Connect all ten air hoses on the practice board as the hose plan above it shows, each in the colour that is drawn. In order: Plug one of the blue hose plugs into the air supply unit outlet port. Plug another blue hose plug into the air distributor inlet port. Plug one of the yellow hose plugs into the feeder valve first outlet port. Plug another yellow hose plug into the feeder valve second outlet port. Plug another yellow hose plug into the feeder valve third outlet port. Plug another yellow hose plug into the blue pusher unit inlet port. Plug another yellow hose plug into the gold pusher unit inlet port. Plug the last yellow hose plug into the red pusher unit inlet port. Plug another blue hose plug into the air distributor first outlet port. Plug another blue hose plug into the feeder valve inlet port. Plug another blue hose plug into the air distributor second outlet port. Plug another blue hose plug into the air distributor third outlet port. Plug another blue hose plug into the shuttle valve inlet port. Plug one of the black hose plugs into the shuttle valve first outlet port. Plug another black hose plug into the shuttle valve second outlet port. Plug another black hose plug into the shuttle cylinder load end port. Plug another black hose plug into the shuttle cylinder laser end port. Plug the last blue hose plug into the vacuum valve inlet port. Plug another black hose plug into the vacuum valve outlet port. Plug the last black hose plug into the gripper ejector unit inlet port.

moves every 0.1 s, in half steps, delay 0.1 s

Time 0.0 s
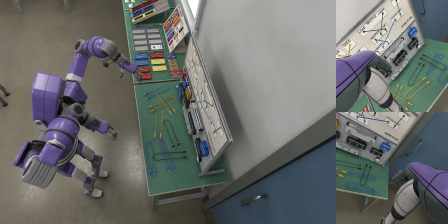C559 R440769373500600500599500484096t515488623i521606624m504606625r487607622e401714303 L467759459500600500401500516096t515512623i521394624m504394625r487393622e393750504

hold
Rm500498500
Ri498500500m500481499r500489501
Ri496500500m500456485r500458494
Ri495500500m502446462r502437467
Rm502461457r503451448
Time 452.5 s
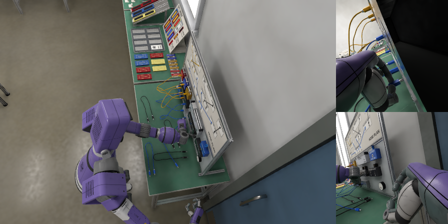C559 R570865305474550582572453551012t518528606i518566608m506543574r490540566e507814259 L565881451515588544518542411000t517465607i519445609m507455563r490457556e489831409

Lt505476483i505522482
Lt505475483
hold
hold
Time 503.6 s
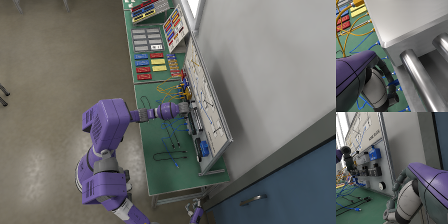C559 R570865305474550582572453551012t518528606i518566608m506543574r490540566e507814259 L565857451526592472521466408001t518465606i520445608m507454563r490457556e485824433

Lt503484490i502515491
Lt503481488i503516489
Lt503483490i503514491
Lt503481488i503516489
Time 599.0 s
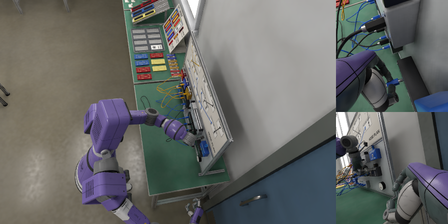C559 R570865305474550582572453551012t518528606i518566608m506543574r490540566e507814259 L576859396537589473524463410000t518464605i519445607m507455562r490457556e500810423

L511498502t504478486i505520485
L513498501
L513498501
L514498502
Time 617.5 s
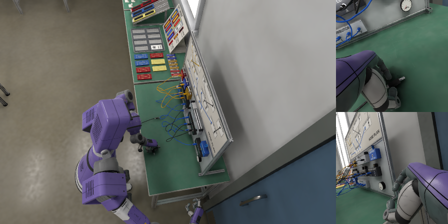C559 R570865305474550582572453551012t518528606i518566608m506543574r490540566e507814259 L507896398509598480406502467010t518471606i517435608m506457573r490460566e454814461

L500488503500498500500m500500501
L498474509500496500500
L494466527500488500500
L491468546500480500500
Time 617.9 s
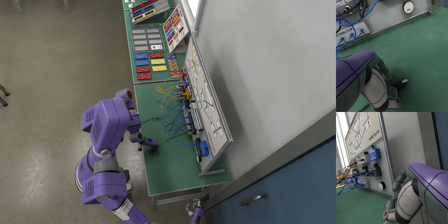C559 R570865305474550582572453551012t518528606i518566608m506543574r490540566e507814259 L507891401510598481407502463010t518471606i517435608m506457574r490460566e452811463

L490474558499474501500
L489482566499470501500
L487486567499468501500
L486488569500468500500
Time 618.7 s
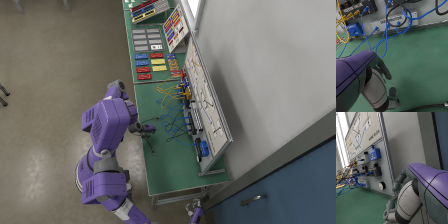C559 R570865305474550582572453551012t518528606i518566608m506543574r490540566e507814259 L502884429518597485434501425011t518471606i517435608m506457574r490460566e441799470

L502500548500468500500
L502502548500468500500
L502504545500470500500
L503504544500470500500
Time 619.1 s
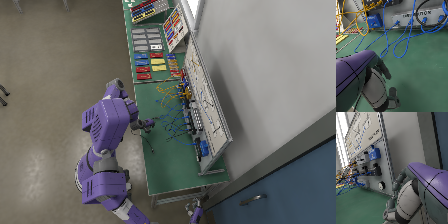C559 R570865305474550582572453551012t518528606i518566608m506543574r490540566e507814259 L503884438521597489451500413011t518471606i517435608m506457574r490460566e440798470

L505504545500468500500
L503502547500468500500
L503502547500468500500
L502502548501468499500
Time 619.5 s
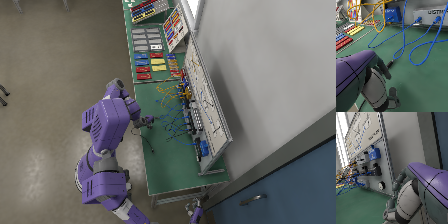C559 R570865305474550582572453551012t518528606i518566608m506543574r490540566e507814259 L504885448523597493473500404011t518471606i517435608m506457574r490460566e440798470

L503502547501468499500
L506504549500468500500
L515510546500470500500e520504496
L523514543500470500500
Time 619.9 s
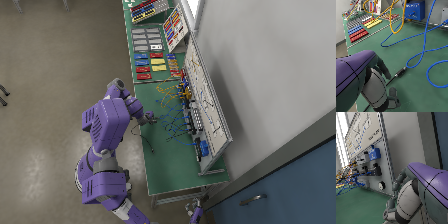C559 R570865305474550582572453551012t518528606i518566608m506543574r490540566e507814259 L505886461524597500500500400011t518471606i517435608m506457574r490460566e442799470

L530520538500468500500
L530522533501470501500
L524516524501476501500
L513508515500486500500
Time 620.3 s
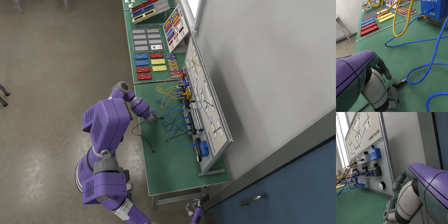C559 R570865305474550582572453552012t518528606i518566608m506543574r490540566e507814259 L511890468524597505520500402011t518471606i517435608m506457574r490460566e448802468

L506502508
L502500504501498499500
hold
L499502499500500500500
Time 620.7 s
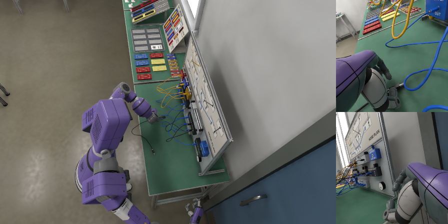C559 R570865305474550582572453551012t518528606i518566608m506543574r490540566e508814259 L512891469524597506525500403011t518471606i517435608m506457574r490460566e450804467

hold
hold
L500504500499500501500
L499510499499498504500
L497518497497498506500
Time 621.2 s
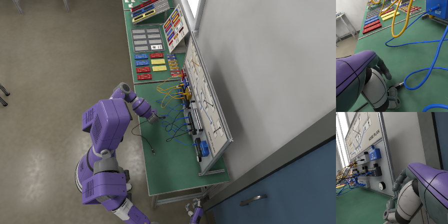C559 R570865305474550582572453551012t518528606i518566608m506543574r490540566e508814259 L512892469523597506525500403011t518471606i517435608m506457574r490460566e450804467

L497522497497498506500
L498518496
L500510497
L500504500
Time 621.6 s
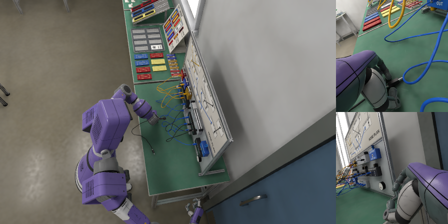C559 R570865305474550582572453551012t518528606i518566608m506543574r490540566e508814259 L511896468520598505526499403011t518471606i517435608m506457574r490460566e452806466

hold
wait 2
L500502500
hold
L500502500
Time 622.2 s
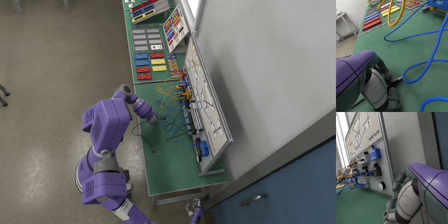C559 R570865305474550582572453551012t518528606i518566608m506543574r490540566e508814259 L511896468520598505526499403011t518471606i517435608m506457574r490460566e452807465

L500502500
L500504500
hold
Li500499500
hold
Lt500501501i500499501
L500502500
hold
Lt499501501
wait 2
Lt500496500i500505500
hold
Lt500496500
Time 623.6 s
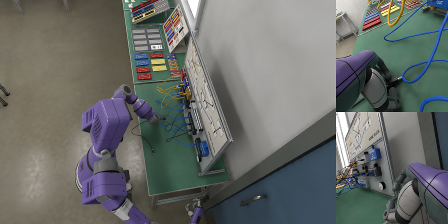C559 R570865305474550582572453551012t518528606i518566608m506543574r490540566e507814259 L511896468520598505526499403009t517470606i518436608m506457574r490460566e452807465

Lt500497500i501505500
Li501505500
Lt500498500i501505500
Lt500499500i499500500
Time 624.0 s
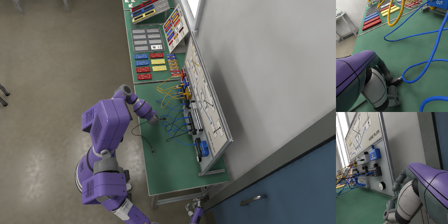C559 R570865305474550582572453551012t518528606i518566608m506543574r490540566e507814259 L511896468520598505526499403003t518467606i519441608m506457574r490460566e452807465

L500502500t500499499i500502499m500500499r500500499
Lt500498498i500503498m500500497r500500497
L497498500t501494497i502507496
L496492499t501488494i502512493m500500497r500500497
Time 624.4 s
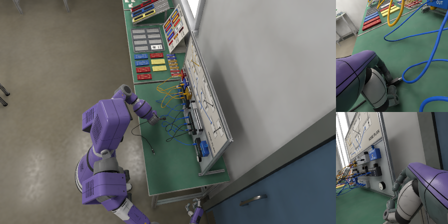C559 R570865305474550582572453551012t518528606i518566608m506543574r490540566e508814259 L511896468520598505526499403002t518467606i518442607m506457573r490460565e452807465

L494490500t502485492i503514491m500500497r500500497
L493488499i503513492m500500497
L491490498t501488494i502512494m500500497r500500497
L490490499t500493497i501508497m500500497
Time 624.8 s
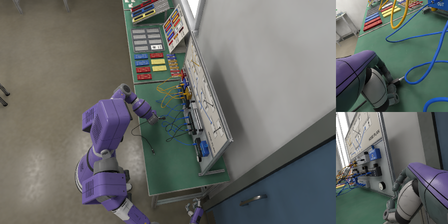C559 R570865305474550582572453551012t518528606i518566608m506543574r490540566e508814259 L510894468520598505526499403000t518465605i519444607m506457569r490460560e450805466

L490490499i500507497m500500497r500499497
L490488499m500500497
L493492499r500499498
Lm500499498r500499499
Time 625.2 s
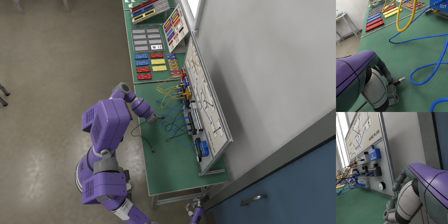C559 R570865305474550582572453551012t518528606i518566608m506543574r490540566e508814259 L508892468520598505526499403000t517465606i519444608m506457565r490459557e449804467

hold
Lm500499499r500498499
hold
L500498497500504500500
L500498492500510500500
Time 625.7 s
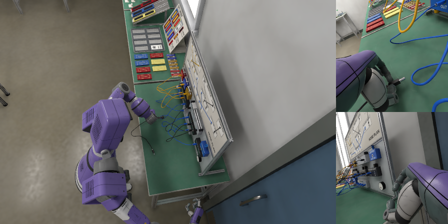C559 R570865305474550582572453551012t518528606i518566608m506543574r490540566e508814259 L508891468520598505526499403000t517465606i519444608m506455563r490457556e449804467

L498496485500520500500
L496496480499528499500
L496496478499530499500
L495496476501532499500
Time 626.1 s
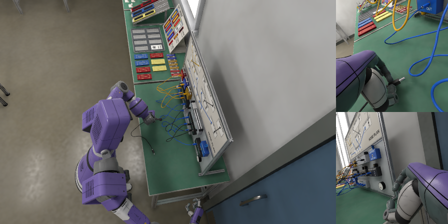C559 R570865305474550582572453551012t518528606i518566608m506543574r490540566e508814259 L507890463521598500507499400000t517465606i519444608m506455563r490456556e445802469

L496494475501534499500
L496494478499532499500
L496494478499532499500
L496494478501532499500
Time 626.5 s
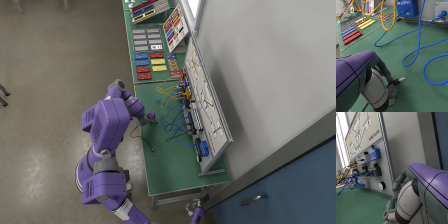C559 R570865305474550582572453551012t518528606i518566608m506543574r490540566e508814259 L506889458521598495481499402000t517465606i519444608m506455563r490456556e441799470

L499494477501534499500
L499494477499534499500
L500494476499532499500
L502494472499532499500
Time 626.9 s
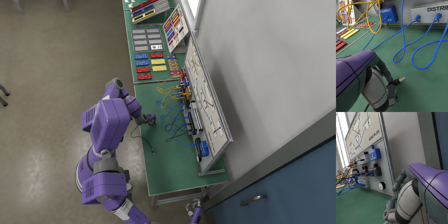C559 R570865305474550582572453551012t518528606i518566608m506543574r490540566e507814259 L506888453520597490457500410000t517465606i519444608m506455563r490456556e438796471

L503496467500532500500
L506496464500532500500
L507494463500532500500
L508494464500532500500
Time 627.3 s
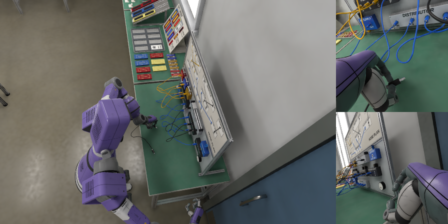C559 R570865305474550582572453551012t518528606i518566608m506543574r490540566e507814259 L507887445517597486437500423000t517465606i519444608m506455563r490456556e437795471

L507496463499534499500e504492501
L506498464499534499500
L507496466500532500500
L506496464500532500500
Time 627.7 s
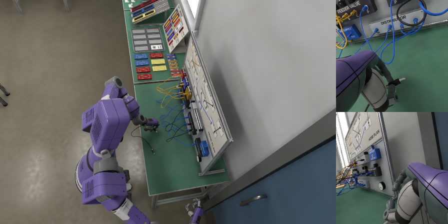C559 R570865305474550582572453551012t518528606i518566608m506543574r490540566e508814259 L509886437513597482419500441000t517465606i519444608m506455563r490456556e437794472

L507496463499530499500
L509496457500528500500
L512496451500524500500
L512496446499520501500
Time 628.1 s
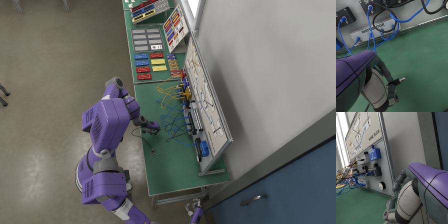C559 R570865305474550582572453551012t518528606i518566608m506543574r490540566e508814259 L510885427509597480409500459000t517465606i519444608m506455563r490456556e440796471

L512498443500516500500
L512498440499516499500
L513500439500516500500
L516500438500516500500e539522487
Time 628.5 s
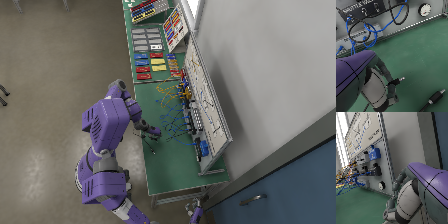C559 R570865305474550582572453552012t518528606i518566608m506543574r490540566e508814259 L513885414507597478404500471000t517465606i519444608m506455563r490456556e445801469

L516498438500512500500
L516496438
L514494440
L512492440
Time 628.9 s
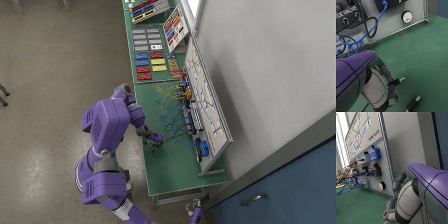C559 R570865305474550582572453552012t518528606i518566608m506543574r490540566e508814259 L516884401505597478403500476000t517465606i519444608m506455563r490456556e454807465

L514492440500498500500e544528473
L519492441500496500500
L524488444500494500500
L525486447499490501500
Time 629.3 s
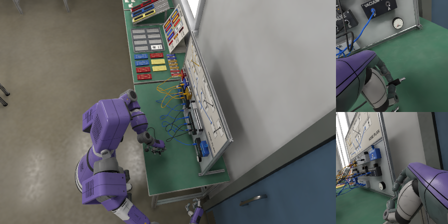C559 R570865305474550582572453552012t518528606i518566608m506543574r490540566e508814259 L521882388506597478404500474000t517465606i519444608m506455563r490456556e464813458

L526484451499484501500
L531482458500478503500e549522455
L538480462499472504500
L542476463497468506500
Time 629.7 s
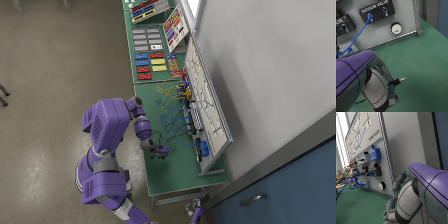C559 R570865305474550582572453551012t518528606i518566608m506543574r490540566e508814259 L526879379507597478408498461000t517465606i519444608m506455563r490456556e471817451

L544476461497468506500t501494497i501507495
L542476463497468503500t502492496i502509494
L536480470499472501500t502490495i503510493e542508449
L525486479500482503500t501494497i502507495
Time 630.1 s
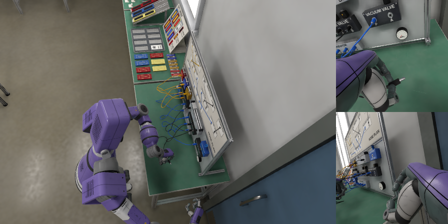C559 R570865305474550582572453552012t518528606i518566608m506543574r490540566e508814259 L536874371509597478420494440000t518465606i519444608m506455563r490456556e481822439

L515490487500490503500
L505496494500496500500
L500500500t501493497
Li500507497
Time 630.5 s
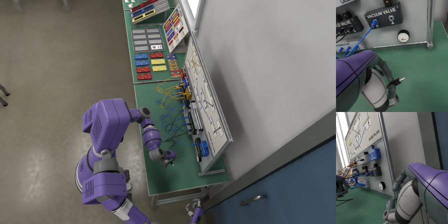C559 R570865305474550582572453551012t518528606i518566608m506543574r490540566e507814259 L538872369510597478424493435001t518465606i520444607m506455563r490456556e486822433

hold
hold
hold
hold
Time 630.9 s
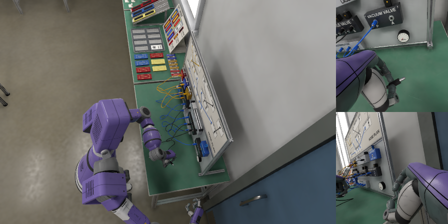C559 R570865305474550582572453551012t518528606i518566608m506543574r490540566e507814259 L538872369510597478424493435000t518465606i519445608m506455563r490456556e486822433

hold
hold
hold
hold
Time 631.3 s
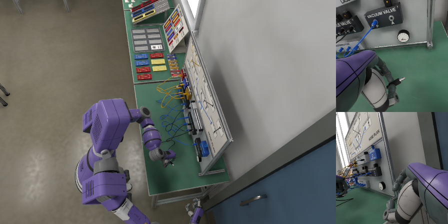C559 R570865305474550582572453551012t518528606i518566608m506543574r490540566e507814259 L538872369510597478424493435000t518465606i519445608m506455563r490456556e486822433

hold
L507494501499494501500
L514490505497486503500
L524486506496478502500
